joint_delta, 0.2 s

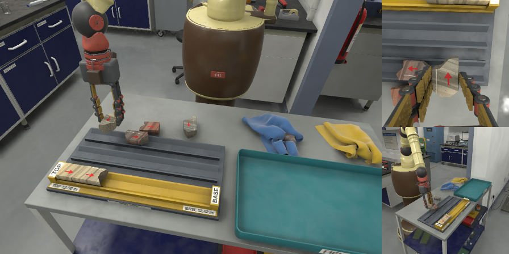R joints 32 31 34 80 11 30 -44, 587 -317 112, 13 2 -99, 6 -100 -2, 47. Torso joints 305. Base. Camera 1110 5 583, -74 -9 -67, -15 99 3

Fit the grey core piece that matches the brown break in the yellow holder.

R467547476438483562345491 B500500500
